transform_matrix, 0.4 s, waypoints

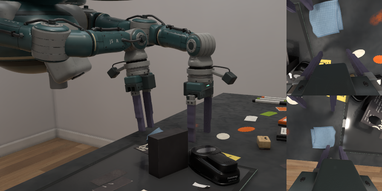R 339 88 52, 14 0 -99, 1 -100 0, 30. L 468 151 34, -1 0 -100, 0 100 0, 80. Camera 826 -584 300, -58 79 -20, 81 59 -3
right matrix: 0.990 0.011 0.140 0.339 0.011 -1.000 0.001 0.088 0.140 0.000 -0.990 0.052; gripper: 0.030
left matrix: -1.000 -0.003 -0.008 0.468 -0.002 1.000 -0.003 0.151 0.008 -0.003 -1.000 0.034; gripper: 0.080

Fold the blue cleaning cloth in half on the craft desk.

right matrix: 0.990 0.011 0.139 0.339 0.011 -1.000 0.001 0.094 0.139 0.001 -0.990 0.016
left matrix: -1.000 -0.003 -0.008 0.468 -0.003 1.000 -0.003 0.151 0.008 -0.003 -1.000 0.034
